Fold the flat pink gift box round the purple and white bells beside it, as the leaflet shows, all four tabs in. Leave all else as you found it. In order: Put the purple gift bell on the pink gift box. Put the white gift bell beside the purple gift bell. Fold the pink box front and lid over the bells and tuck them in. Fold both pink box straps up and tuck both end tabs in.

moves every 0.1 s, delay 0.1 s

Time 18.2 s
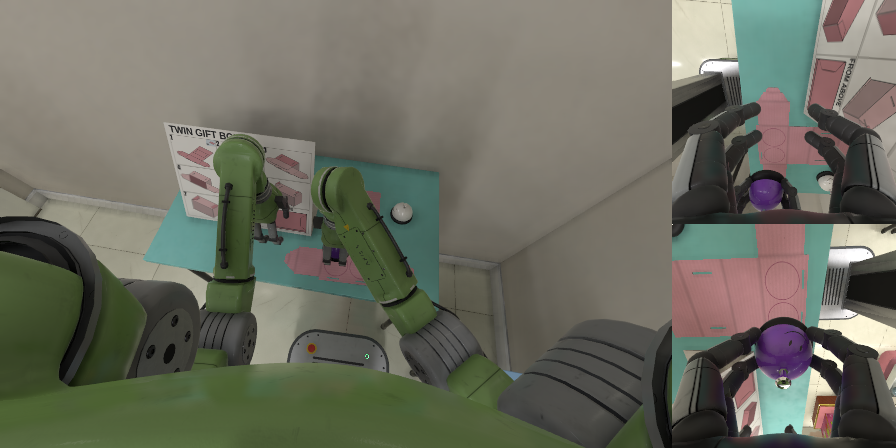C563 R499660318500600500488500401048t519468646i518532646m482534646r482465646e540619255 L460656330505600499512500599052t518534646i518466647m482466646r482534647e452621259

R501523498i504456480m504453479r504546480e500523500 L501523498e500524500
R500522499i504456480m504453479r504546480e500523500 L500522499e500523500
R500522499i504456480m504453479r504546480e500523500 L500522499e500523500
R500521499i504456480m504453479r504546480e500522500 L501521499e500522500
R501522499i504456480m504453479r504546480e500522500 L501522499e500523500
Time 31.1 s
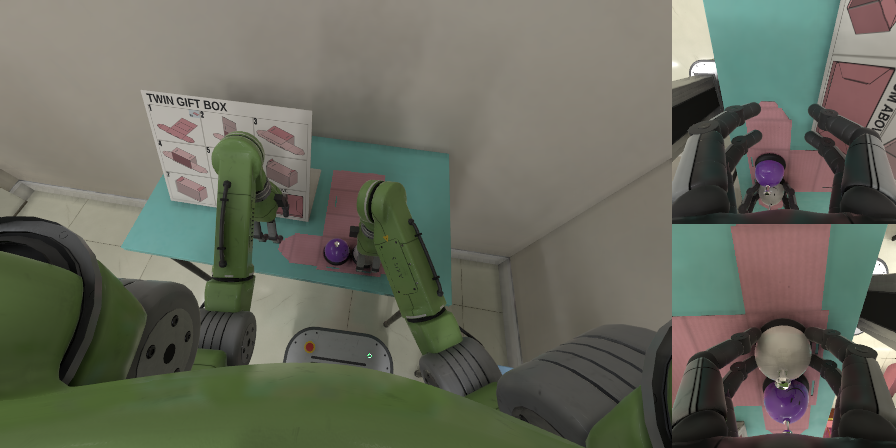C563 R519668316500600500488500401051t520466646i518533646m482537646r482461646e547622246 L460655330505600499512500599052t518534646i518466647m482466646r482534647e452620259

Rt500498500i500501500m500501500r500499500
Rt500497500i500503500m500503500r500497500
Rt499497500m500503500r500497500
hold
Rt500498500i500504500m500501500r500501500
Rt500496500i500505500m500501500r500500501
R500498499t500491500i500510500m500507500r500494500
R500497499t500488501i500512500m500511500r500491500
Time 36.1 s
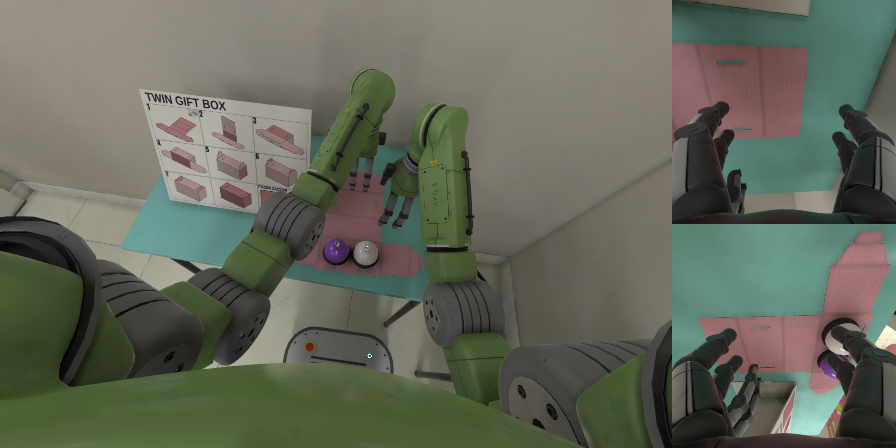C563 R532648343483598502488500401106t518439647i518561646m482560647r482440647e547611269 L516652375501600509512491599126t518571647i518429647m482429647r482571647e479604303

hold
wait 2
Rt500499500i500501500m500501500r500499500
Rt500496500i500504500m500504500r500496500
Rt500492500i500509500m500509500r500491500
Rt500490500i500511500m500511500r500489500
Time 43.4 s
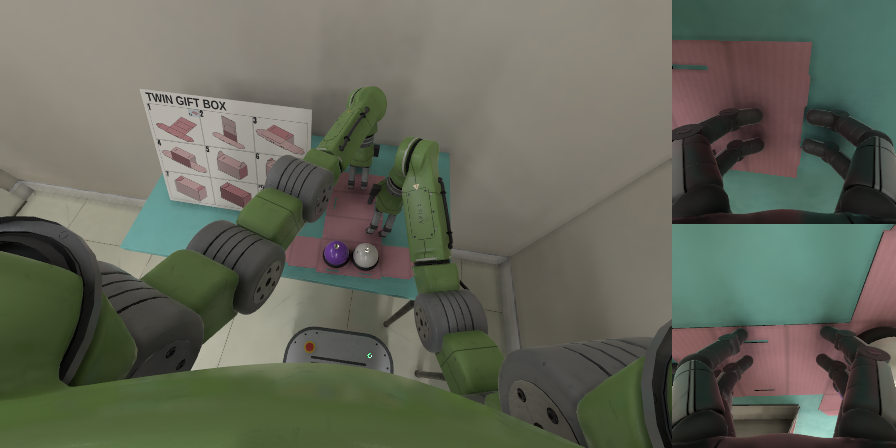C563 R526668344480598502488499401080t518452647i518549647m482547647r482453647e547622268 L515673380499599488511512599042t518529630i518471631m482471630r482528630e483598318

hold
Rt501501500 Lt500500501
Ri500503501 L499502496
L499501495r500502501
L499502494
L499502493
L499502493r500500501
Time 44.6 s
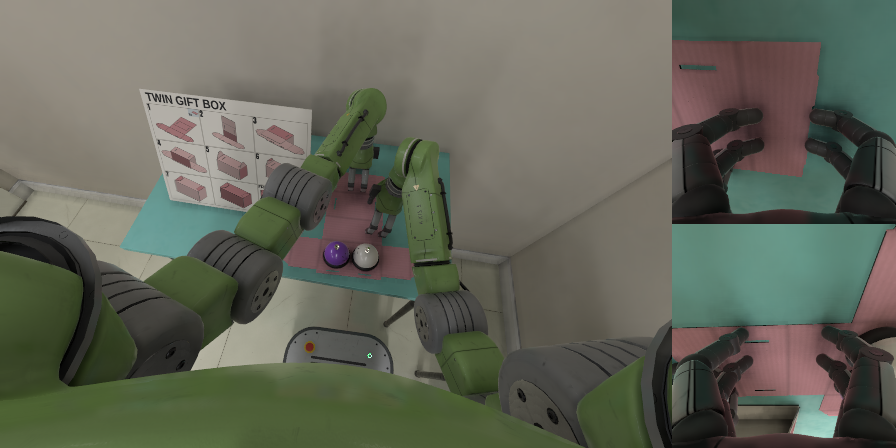C563 R526668344480598502489500401081t519454647i518550646m482547647r482453647e547622267 L515672377499599487511513599046t518533632i518471631m482471630r482532632e482599316

Ri500499501 L499491494t500493498r500496499
Rt500498500 L500490493t500492498r500495499
Rt500497500i500497502 L500493494
Ri500496502 Lt500491497r500494498
hold
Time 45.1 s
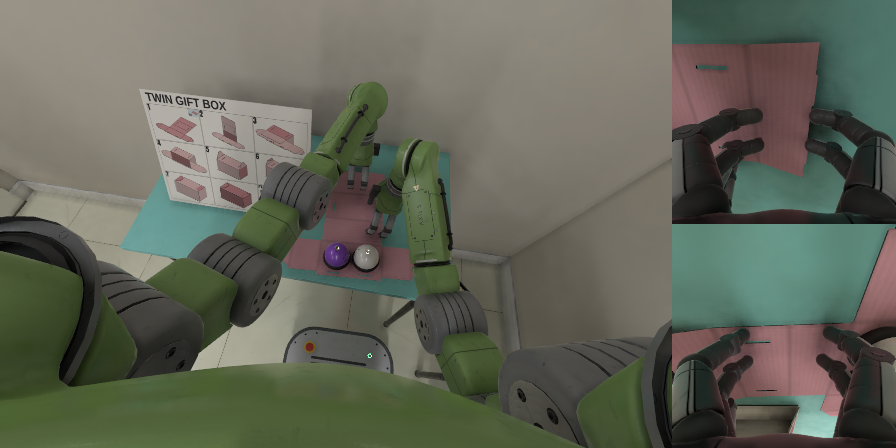C563 R526668343480598502489500401081t518454646i518551646m482547647r482453647e547622267 L514668376498599487511513599045t519532632i518471631m482471630r482531632e482598315

Rt501496500i500495502 Lt500491497r500494498
Ri500494502 L501501495t500492497
Ri500493502 L499495492t500492497
Ri500492502 L498489489499499500500t500492497
Ri500491502 L498486486r500495499
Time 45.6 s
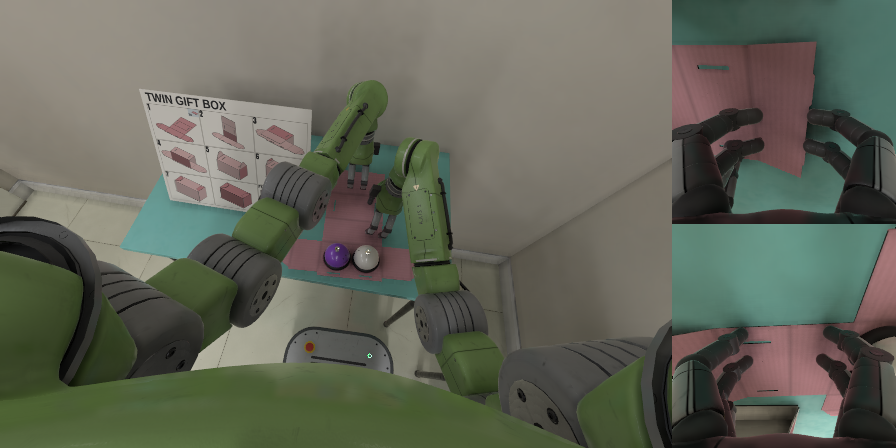C563 R526668343480598501489499401083t519453646i518552646m482547647r482453647e547622267 L514667375498599487510513599043t519530631i518471631m482471630r482530630e481598314

Rt500497501i500490502 L498487483
Rt500499501i500495501m500498500r500501500 L498489482
Rt500505500i500492500m500493500r500507500 L499492482498500500500
Rt500509500i500487500m500487500r500513500 L499497487r500499501
Rt500512499i500483500m500485499r500515499 Lt499497500r500501502
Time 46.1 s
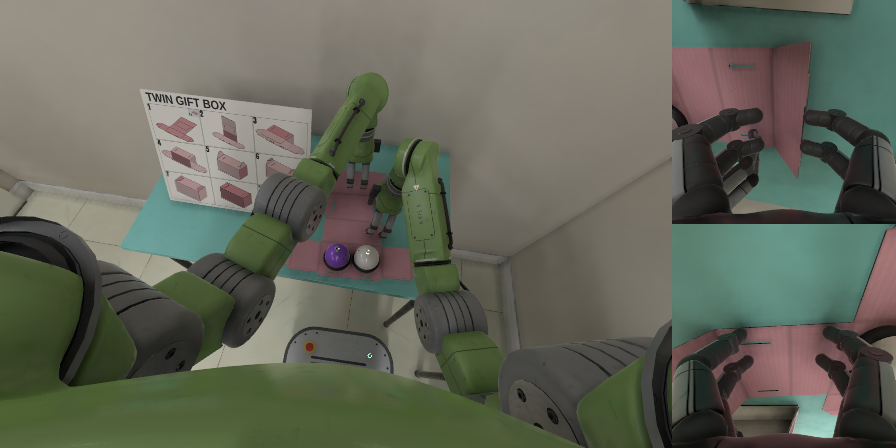C563 R526668344480598502488499401084t519452647i518552646m482543647r482457647e547622268 L513658370499599488509512599038t519525628i518471631m482471630r482525628e479599308

Rt500509500i500486501m500494500r500506500 Lt499499501
Rt500504500i500488501m500502500r500498500 Lt500501501r500502503
Rt500500501i500490500m500507500r500493500 Lt500502501r500501503
Rt500498500i500491500m500507500r500492500 Lt500503501
Ri500492501m500506500r500494500 Lt500504501r500499502
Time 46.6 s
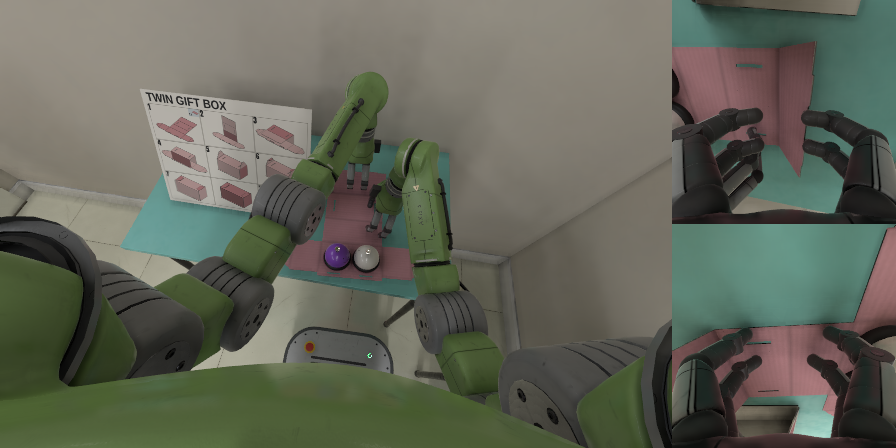C563 R526668344480598502488500401077t519458646i518550646m482538646r482462646e547622267 L513658369499599487509513599038t518525629i518471631m482471630r482530630e479598309

Rt500497500i500494501m500505500r500495500
Lr500496501
Ri500495501m500503500r500497500 Lt500501501
Lr500494500
Rt500496500i500496501 L500503499
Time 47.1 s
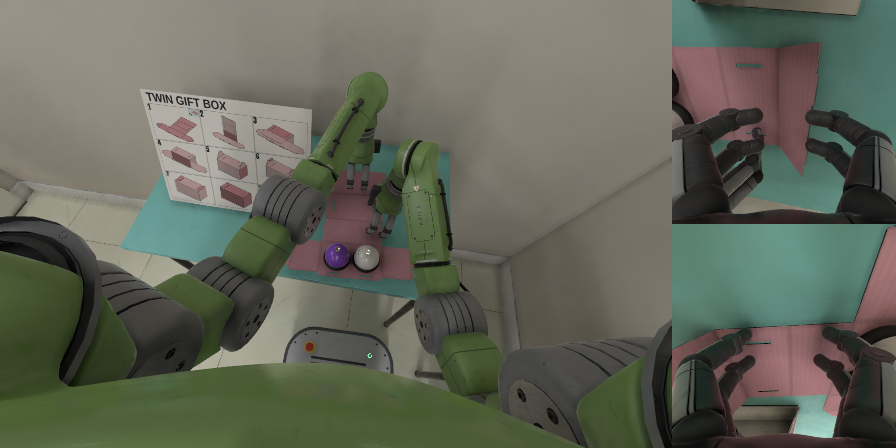C563 R526668344480598502488500401077t519457646i518550645m482545646r482455646e547622267 L513658369499599487509513599042t518529631i518471631m482471630r482533631e479598308

Rm500501500r500499500 L500501504500500501500r500493500
Rt500496501 L500505511501500501500r500493500
Rm500501500r500499500 L501516519501500500500
L501526522r500500499
L501533518r500503499
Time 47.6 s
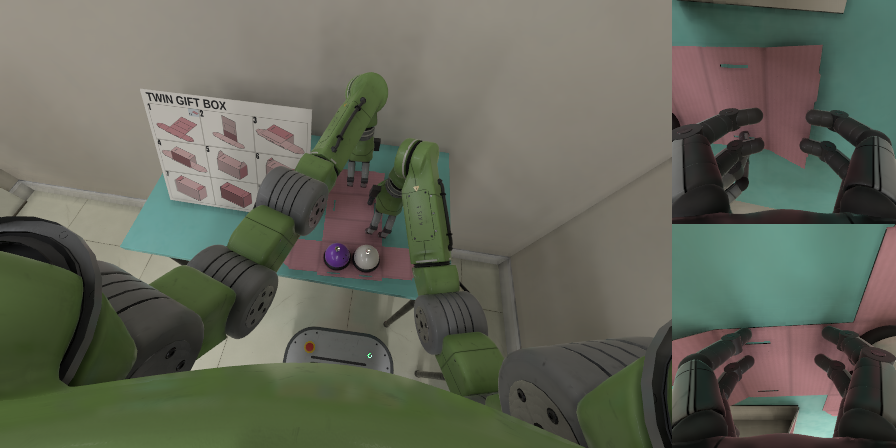C563 R526668344480598503488500401077t519457646i518550645m482546646r482454646e547623267 L514664376499599487509513599042t518529631i518471631m482471630r482526631e481598315

L500530506
L499519491502500500500
L498503481503500500500
L498488481504500499500
L498481483504500499500
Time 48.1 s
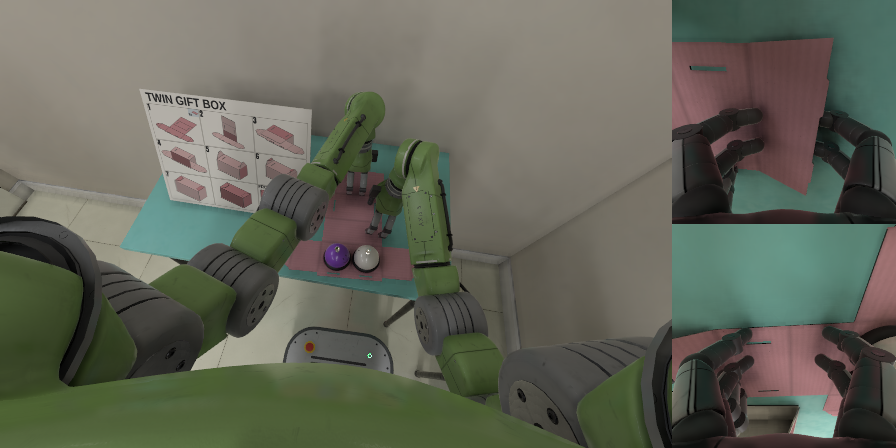C563 R526668344480598503488500401077t519457646i518550645m482546646r482454646e547623267 L513671373499599490509510599042t518529631i518471631m482471630r482529630e480603312

L498480482505500500500
Re501502498 L498484478506500500500e492515472
L498489475507500499500
L498496474508500499500
L497502476509500499500t501500499
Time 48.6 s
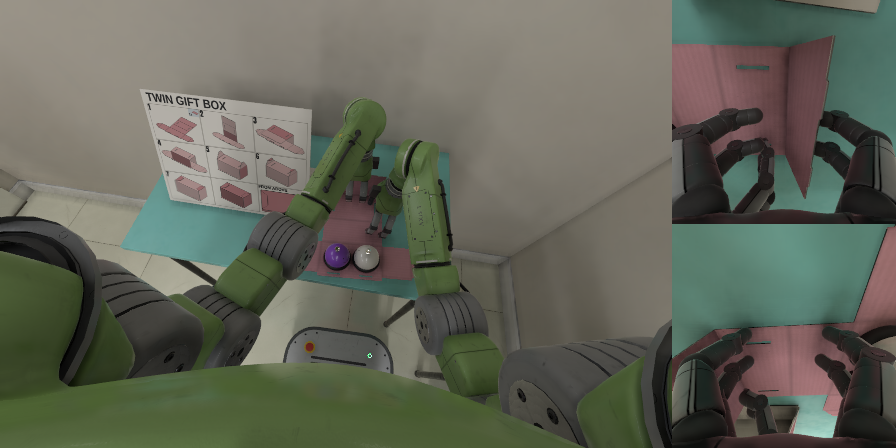C563 R526668344480598503488500401077t519457646i518550645m482546646r482454646e547622267 L512663362501600503509496600042t518529631i518471631m482471630r482529630e474612293

L498505483508500500500t500499499i500505500m500505500
L499506495506500500500t500499500
L501505504504500500500i500509500m500509500
L501506507503500500500t500499500i500511500m500511500r500499500
L501504507502500500500t500493497i500509496m500509496r500489496
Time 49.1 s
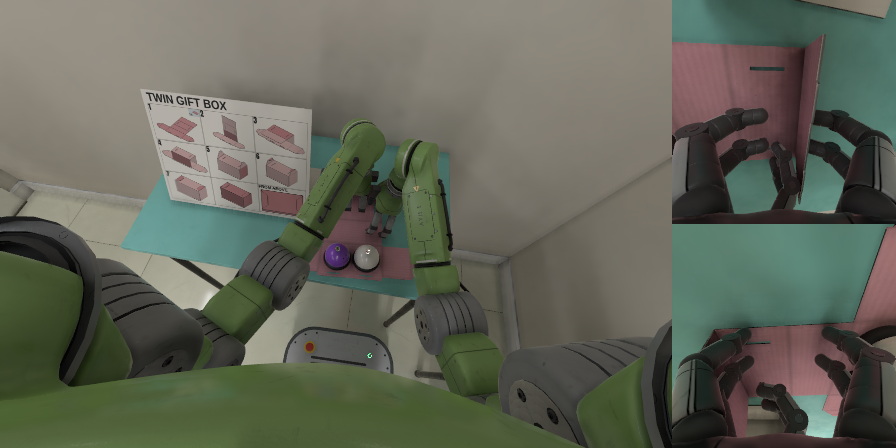C563 R526668344480598503488500401077t519457646i518550645m482546646r482454646e547622267 L512665360501599514509486599033t518529631i518480631m482480630r482529630e472618286

Lt500485493i500517489m500516489r500478489
Lt500480490i500522483m500522483r500471483
Lt500486494i500516489m500516490r500478488
Lt500485495i500513496m500513496r500477488
Lt500487496i500510499m500508501r500478489
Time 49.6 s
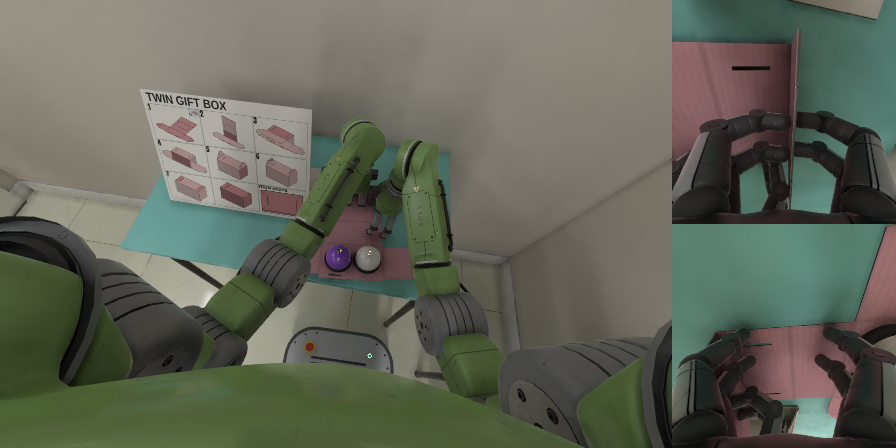C563 R526668343480598502488500401079t519456647i518551645m482546646r482457647e547622266 L512665361501599515508485599000t518515625i518498619m482499618r482515625e472618287

Lt500487495i500511497m500509499
Lt501487492i500512492m500510495r500478484
L502502496500501500500i500512490m500510493r500477483
hold
hold
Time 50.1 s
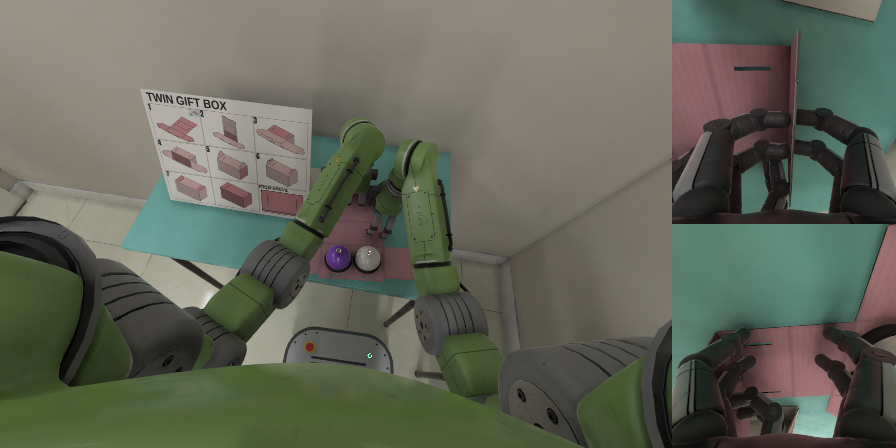C563 R526668343480598502489500401080t519455647i518551645m482546646r482457647e547622267 L512665361501599516508484598000t520514628i518499623m482499621r482514629e472618287

R500497498 L502502497
R501489495500503501500r500497500 L502502498
R507488492500514500500t500498500i500498501m500502500r500497500 L501502500t499488492i500512490r500479485
R515493488499526498500t500498500i500501501r500497500 L501501502500501500500
R518499485498532498500t500494500i500506500m500507500r500493500 L501501503
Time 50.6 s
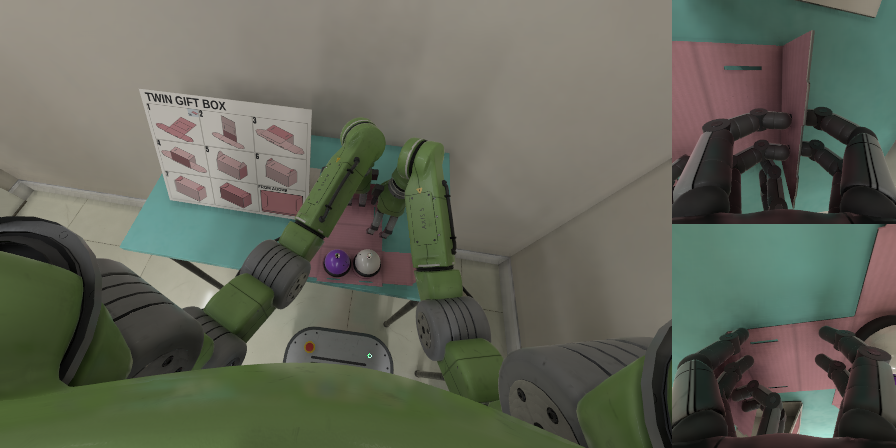C563 R529665340482598505470500405079t519453647i518548647m482547646r482453647e547623262 L512665361502599516508484598000t519513628i518499621m482499620r482513628e472618286

R519500485498533497500t500497500i500502500m500503500r500497500 L502501504500502500500
R519501486497533497500t500494500i500506500m500507500r500493500 L502500505
R519500487497534497500t500499500i500502500m500502500r500498500 L501500506
R519500487497534497500t500494500i500507500m500507500r500493500 L500499507500501500500t499489494r500480487
R519500486498533496500t500499500i500501500m500501500r500499500 L500499506
